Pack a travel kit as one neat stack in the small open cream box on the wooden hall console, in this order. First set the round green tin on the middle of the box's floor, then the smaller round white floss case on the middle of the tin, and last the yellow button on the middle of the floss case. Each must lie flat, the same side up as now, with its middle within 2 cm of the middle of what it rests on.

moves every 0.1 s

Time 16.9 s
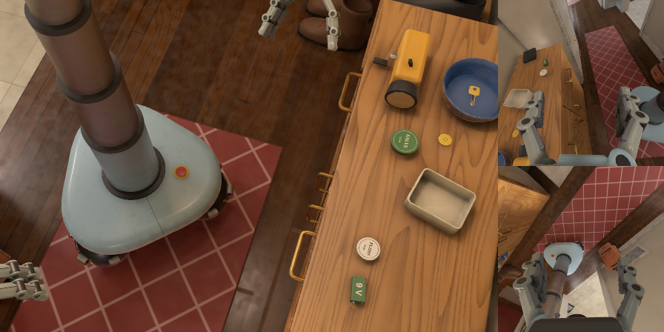C566 R417686285499600500411499455104e383656352 L524702403478557421413525542104e522620508

R500501500 L500502499500500500478
L504504496502499500500
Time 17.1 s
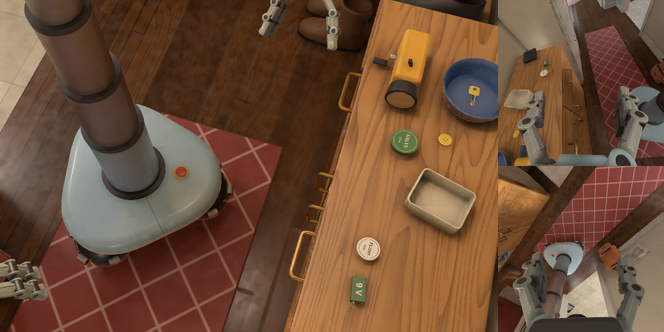C566 R417686285499600500411499455104e384656352 L524702403478557421413525542098e523619507

L510499490505497501500
L515495486506496501500
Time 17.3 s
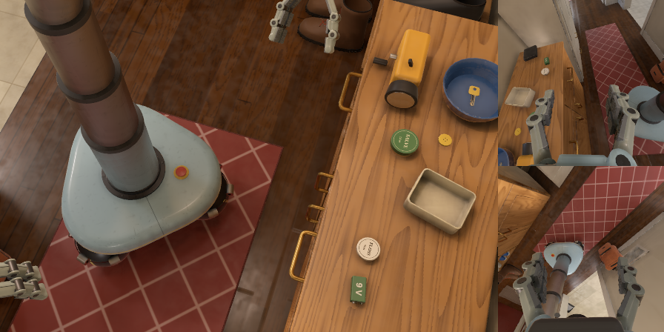C566 R417686285499600500411499455104e384656352 L527700401480560423412523541082e526618506

L516494486505495501500
L515496488505496501500
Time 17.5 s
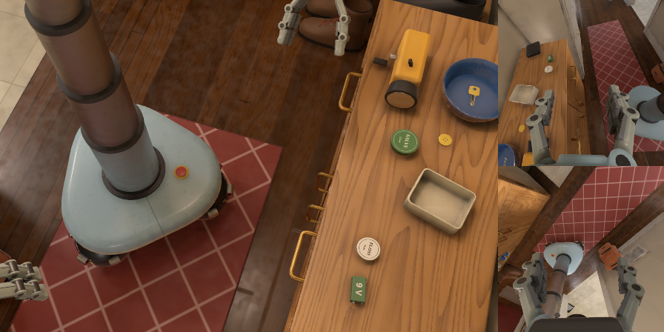C566 R417686285499600500411499455104e384656352 L530698398482563424410521539082e530615503

L513496489505496501500
L514496489505496500500
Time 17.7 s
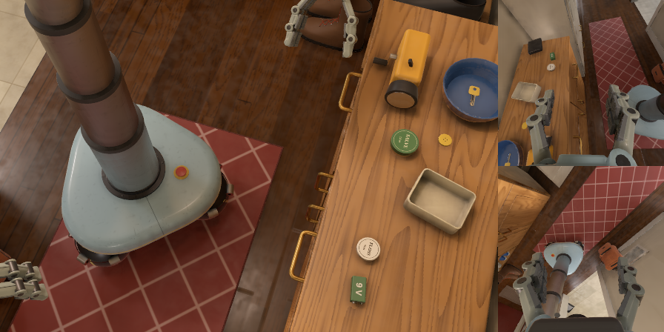C566 R417686285499600500411499455104e384656352 L533696396483566426409519537082e532613501

L514496489505496501500
L517495488506495501500
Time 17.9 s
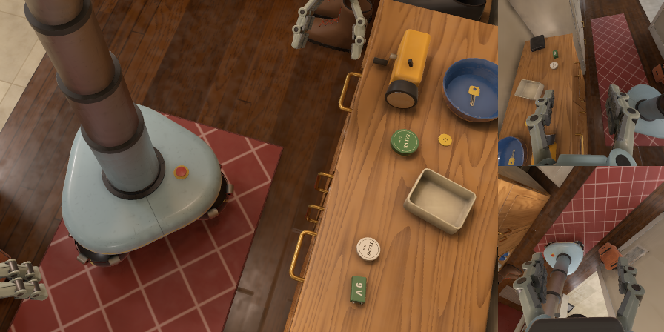C566 R417686285499600500411499455104e384656352 L536694393485568429408517535082e535611499

L520493487507494501500
L527489485509493501500
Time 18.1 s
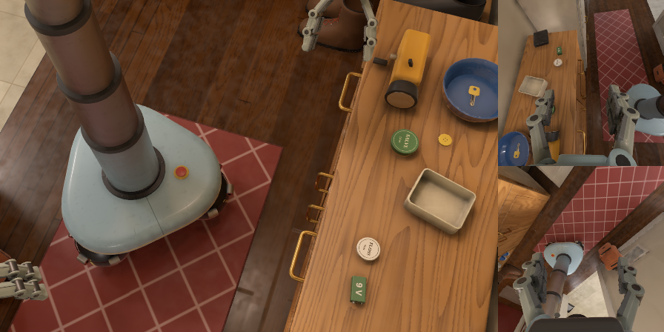C566 R417686285499600500411499455104e384656352 L541691390488572432406514532082e537609496

L534485482512492502500
L539483482513491502500
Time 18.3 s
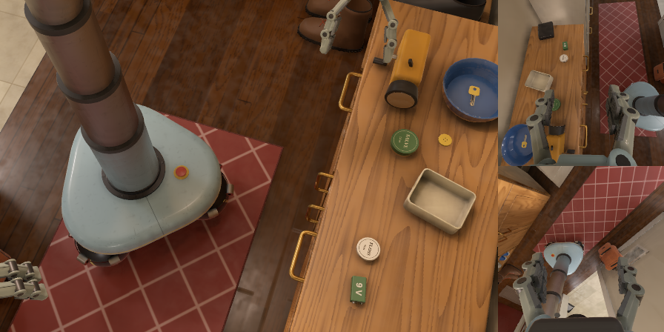C566 R417686285499600500411499455104e384656352 L548687386490578438405510528082e540608493

L540483484512491502500
L539484487511491501500
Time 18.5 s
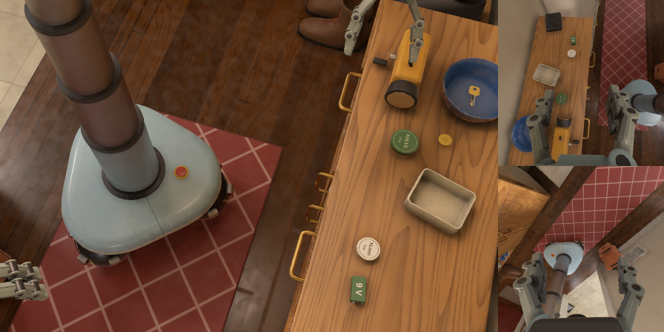C566 R417686285499600500411499455104e384656352 L557682383493583445403506523082e540613490

L539484489511491501500
L541484491512491501500
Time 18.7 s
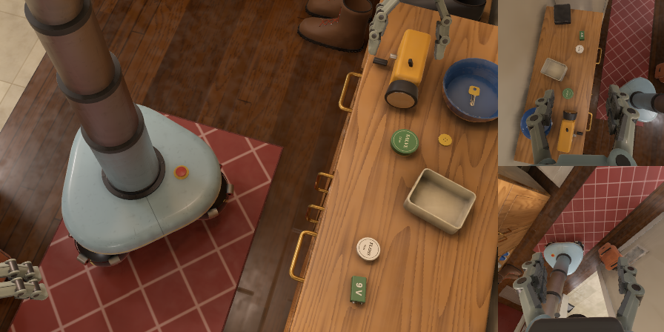C566 R417686285499600500411499455104e384656352 L565677381495587451401504517082e539620485

L542484493512491502500
L538486494511491502500
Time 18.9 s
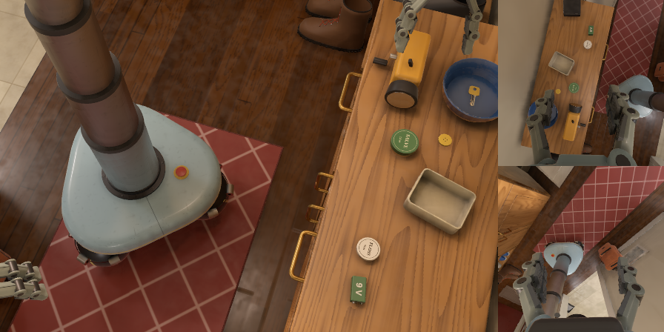C566 R417686285499600500411499455104e384656352 L574672380497591459401501510082e540626477

L531490496510493501500
L519496498507496500500
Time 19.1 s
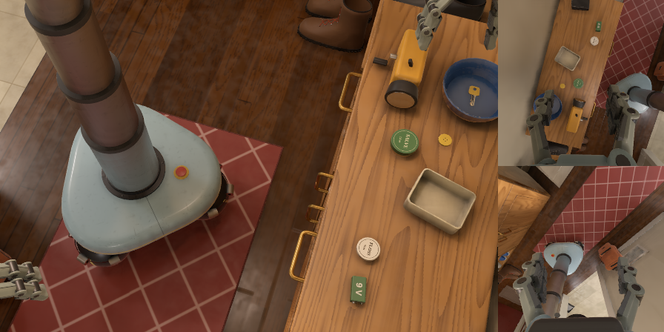C566 R417686285499600500411499455104e384656352 L579670380497593464400500506082e540630468

L507502500
hold
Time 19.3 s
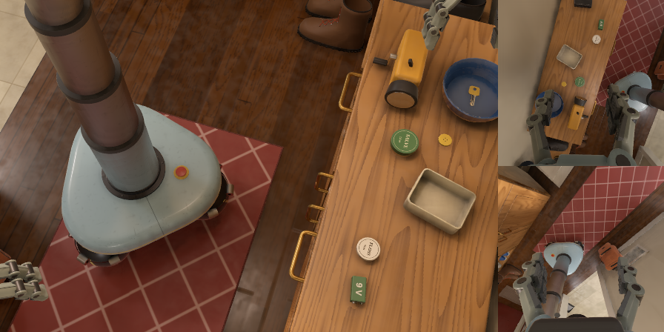C566 R417686285499600500411499455104e384656352 L581669379498594466400500505082e540631465

hold
hold
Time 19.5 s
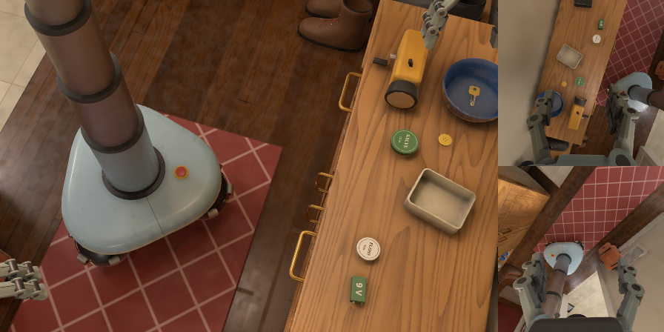C566 R417686285499600500411499455104e384656352 L581669380498594466400500505082e540631465

hold
hold
L499507500
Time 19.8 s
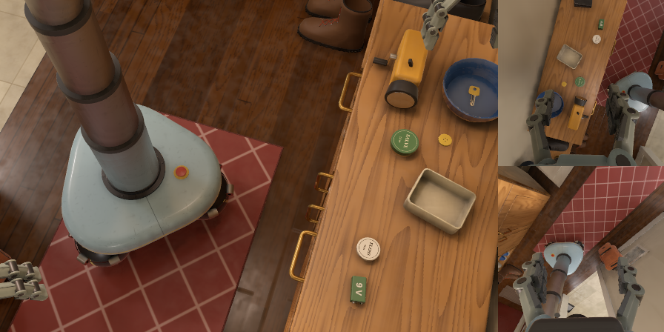C566 R417686285499600500411499455104e384656352 L581669379498594466400500505082e540631465

L499509500
L499510500
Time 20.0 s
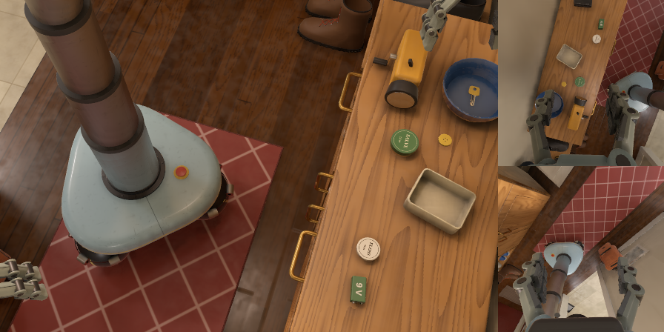C566 R417686285499600500411499455104e384656352 L581670379498594466400500505082e540631465

hold
L500507500
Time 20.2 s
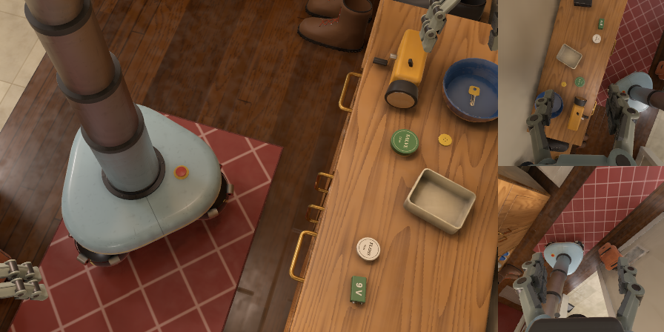C566 R417686285499600500411499455104e384656352 L581670379498594466400500505082e540631465

hold
hold
hold
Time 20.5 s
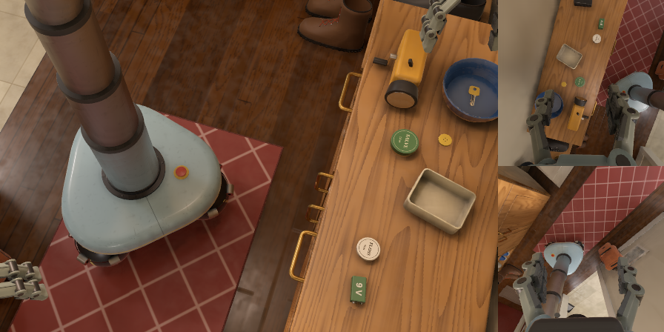C566 R417686285499600500411499455104e384656352 L581671379498594466400500505082e540631465

R499508500 L499508500
R499513500e500507500 L499512500e500506501
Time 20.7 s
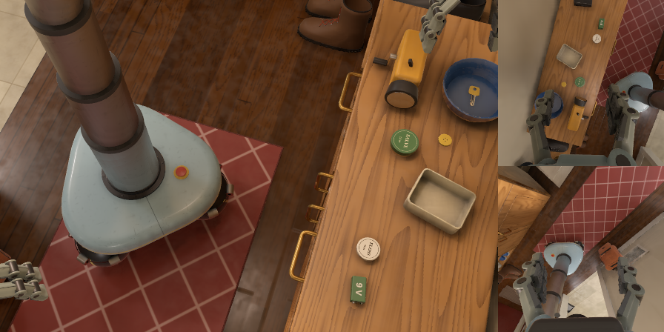C566 R417687285499600500411499455104e384656352 L581671379498594466400500505082e540632465

R499518501e500513500 L499517500e501512501
R500522501e500518500 L500522500e501517501
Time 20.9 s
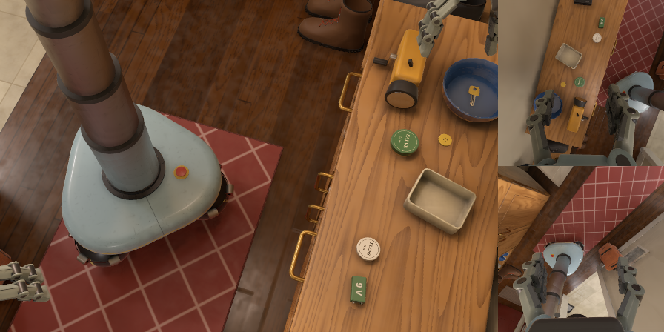C566 R417690285499600500411499455104e383659352 L581674379498594466400500505082e540634465

R500525500e500520500 L500525500e500519501
R500529500e500522500 L500529501e500522501
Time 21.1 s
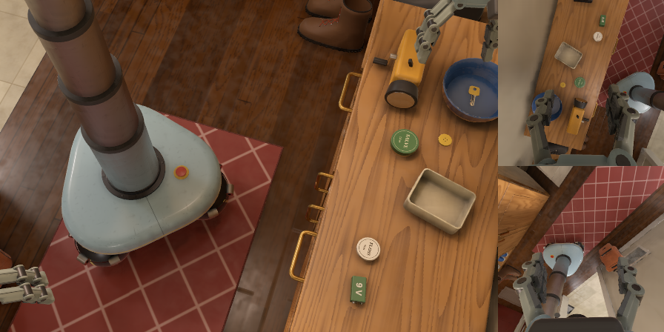C566 R417694285499600500411499455104e383663352 L581679379498594466400500505082e540638465

R500533500e499523501 L500533501e499524500
R500531500e500523501 L500531500e499523500
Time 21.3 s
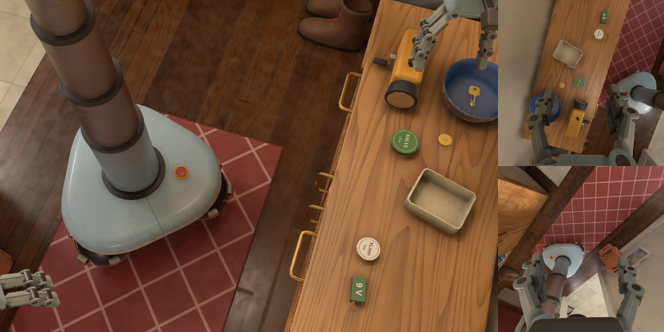C566 R417700285499600500411499455104e383667352 L581685380498594466400500505082e540643465

R500529501e500522501 L499529500e500522500
R500527500e500522500 L499527500e500521501
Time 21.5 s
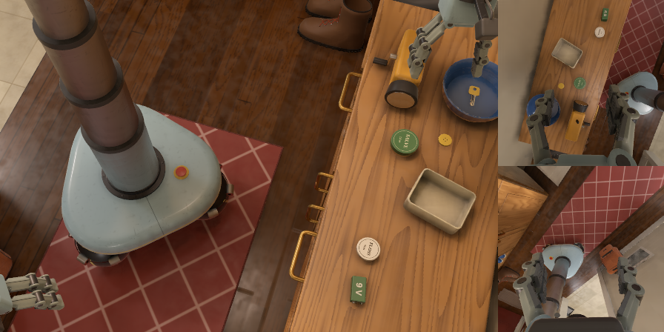C566 R417705285499600500411499455104e383672352 L581689379498594466400500505082e539648465

R499527500e500522500 L500527500e500521500
R499526500e500522500 L500526500e501521500
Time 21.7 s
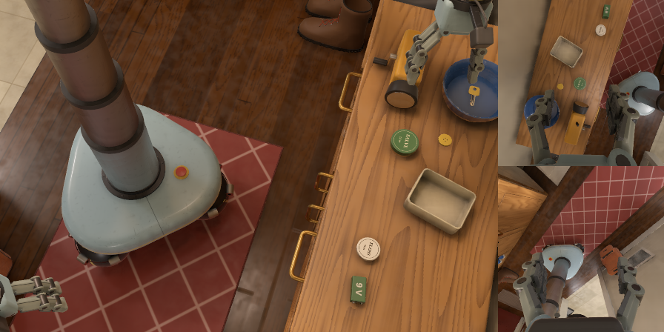C566 R417709285499600500411499455104e383677352 L581694379498594466400500505082e539652465

R500527500e500522500 L500527500e500521501
R500527501e500522500 L500526501e501521501
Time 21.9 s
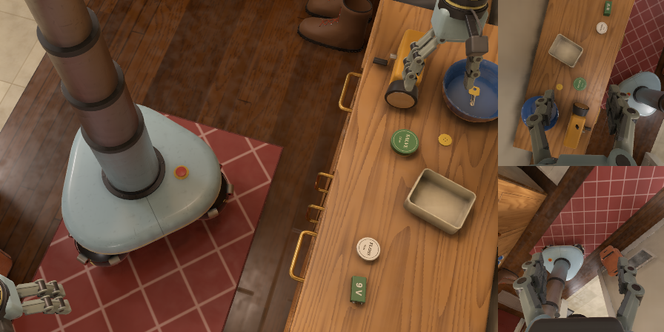C566 R417714285499600500411499455104e383681352 L581698379498594466400500505082e539657465

R500527501e500522500 L500527501e500521501
R500526500e500522500 L499527500e500521501
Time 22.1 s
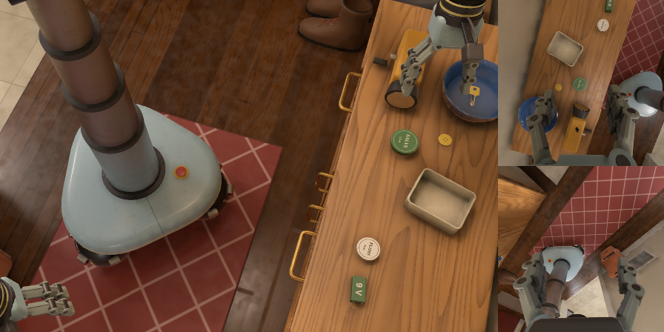C566 R417718285499600500411499455104e383686352 L581703379498594466400500505082e540661465

R500528500e500522500 L499528500e500522500
R499527500e500522500 L500527500e501521501
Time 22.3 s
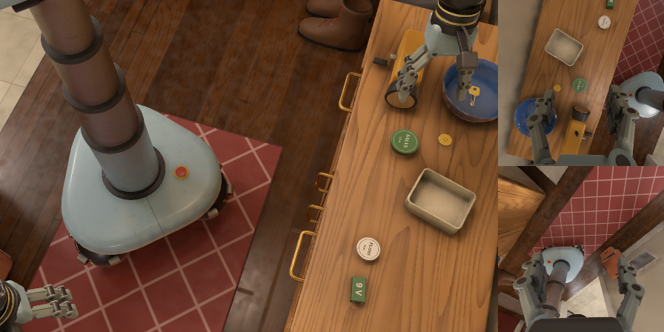C566 R417723285499600500411499455104e383690352 L581707379498594466400500505082e540666465

R499528501e500522500 L500527501e501521501
R500528500e500522500 L500528501e500521501
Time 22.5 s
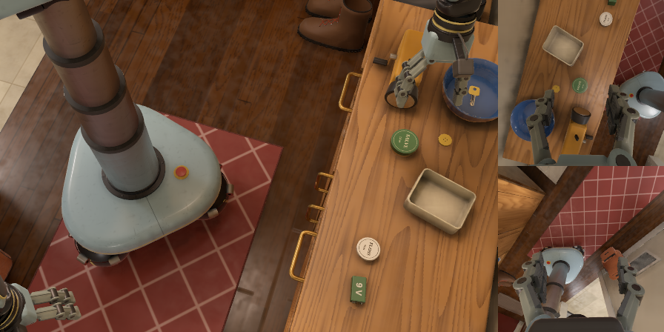C566 R417727285499600500411499455104e383695352 L581712379498594466400500505082e540670465

R500528500e500522500 L499527500e501521501
R500527500e500522500 L500527500e501521500
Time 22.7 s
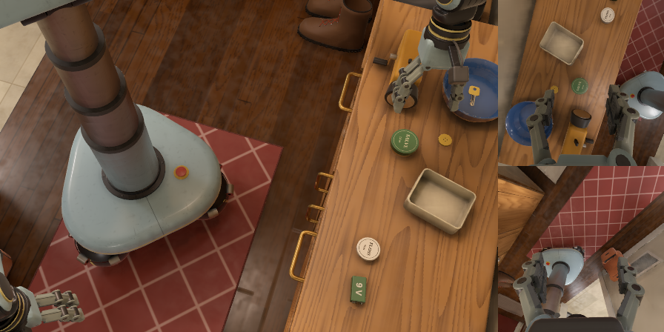C566 R417732285499600500411499455104e383700352 L581716379498594466400500505082e540674465

R500527500e500522500 L500527500e501520501
R500528500e500522500 L500527501e501520501
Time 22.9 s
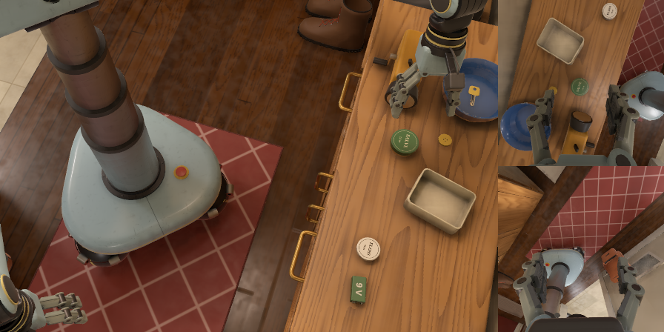C566 R417737285499600500411499455104e383704352 L581721379498594466400500505082e540679465

R499529501e500522500 L499527500e501520501
R499528501e500522500 L500526500e501519501
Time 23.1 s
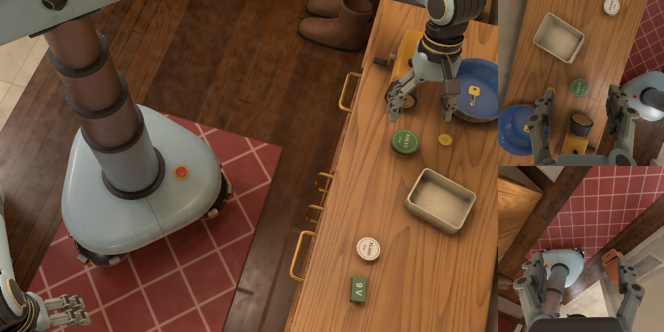C566 R417742285499600500411499455104e383709352 L581725379498594466400500505082e540683466

R499528501501500500500e500522500 L500525500e501519501
R499530501e500522499 L500526500e502519501
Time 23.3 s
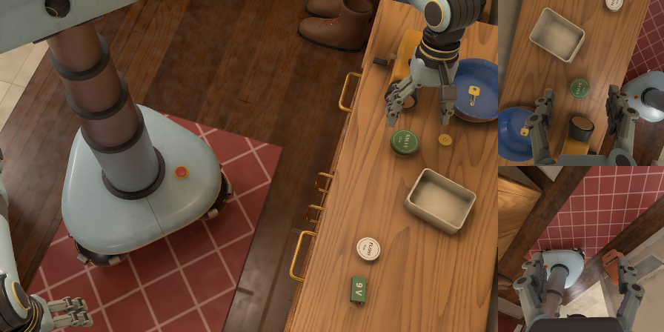C566 R417746285499600501411500455104e383714352 L581729379498594466400500505082e540687466

R499531501501500501500e500523500 L499526500e501520501
R499529501e501523500 L499525500e502519502
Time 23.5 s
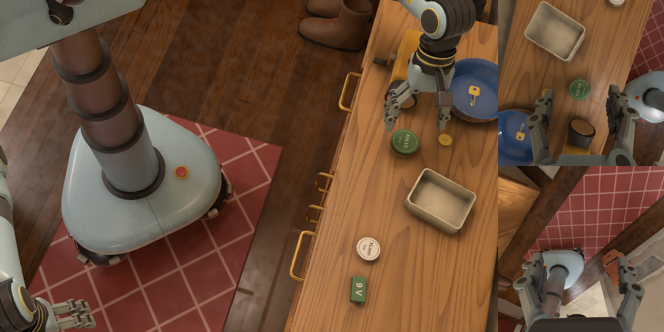C566 R417752285498600501411499455104e383718352 L581734379498594466400500505082e541691466

R500524501e501522499 L500521500e503517502
R500519501e501517499 L500517500e503512502
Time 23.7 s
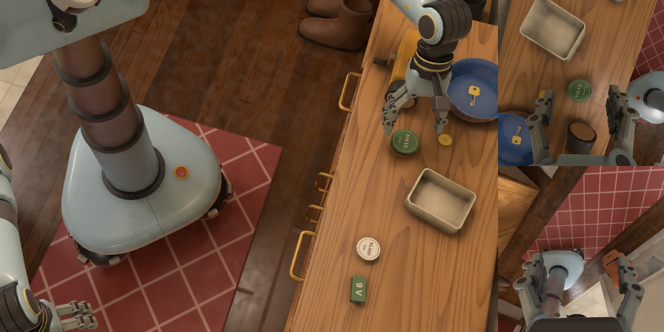C566 R417755285498600501411499455104e384723352 L581736379498594466400500505082e541695466

R500514501e500510499 L500512500e502507501
hold
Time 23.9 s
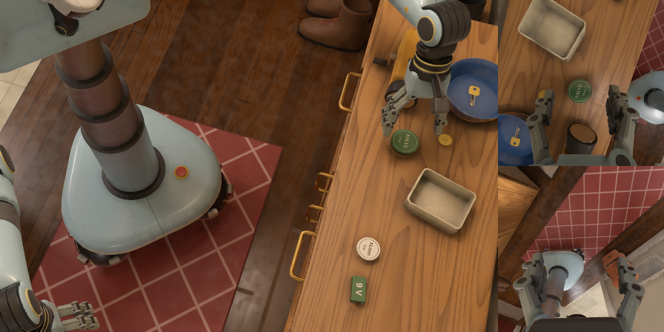C566 R417756286498600501411499455104e384726352 L581738379498594466400500505082e542696466

hold
hold
hold
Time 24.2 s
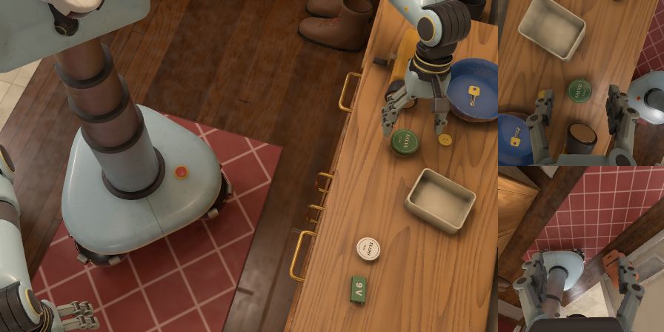C566 R417756286498600501411499455104e384726352 L581738379498594466400500505082e542696466

L501519501500499500500
L501531502
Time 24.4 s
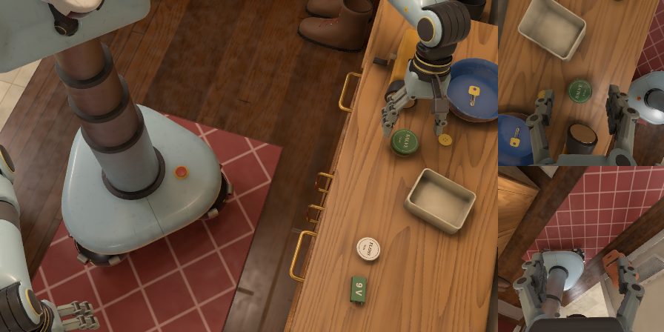C566 R417756286498600501411499455104e384726352 L581739379499594466400500505082e541697466

L501535502
L500530501
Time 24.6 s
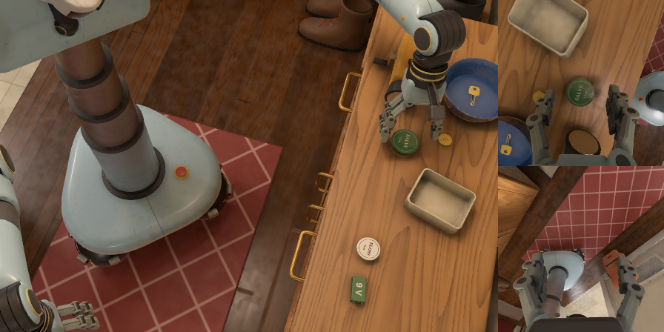C566 R417757286498600501411499455104e384726352 L582746380498594466400500505082e539700466

L499525500
L499520500
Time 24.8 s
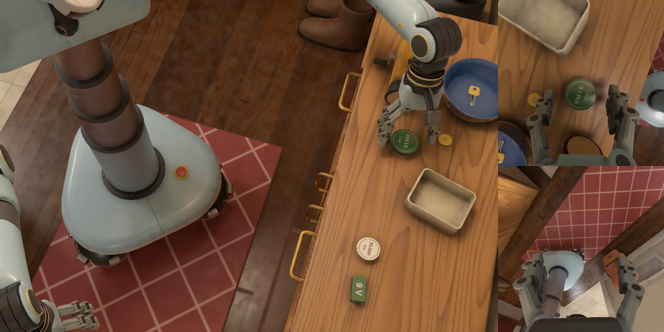C566 R417757286498600501411499455104e384726352 L581750380498594466400500505082e538702465

L500513500500499500500
hold
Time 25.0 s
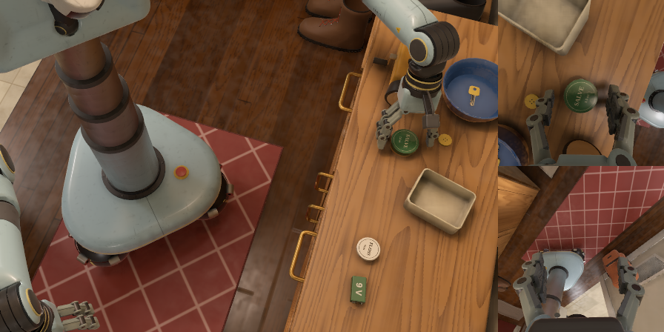C566 R417757286498600501411499455104e384726352 L581752380498594466400500504082e537703465

hold
L500505501500500500460
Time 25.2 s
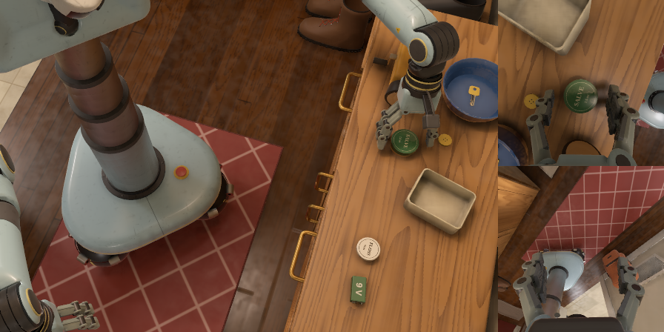C566 R417757286498600501411499455104e384726352 L581752380499594466400500504082e537703465

L500506501500500500460
L500506500500500500460
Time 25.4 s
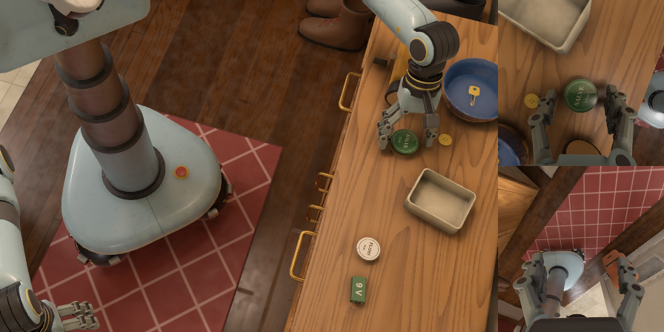C566 R417757286498600501411499455104e384726352 L582752380499594466400500504071e538703465

L500506500500500500460
L500505500500500500460
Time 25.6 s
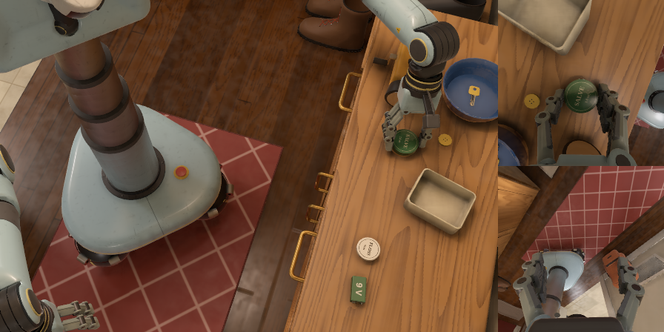C566 R417757286498600501411499455104e384726352 L582752380498594466400500504054e537703465

L499505500500500500490
L499503500500500500490
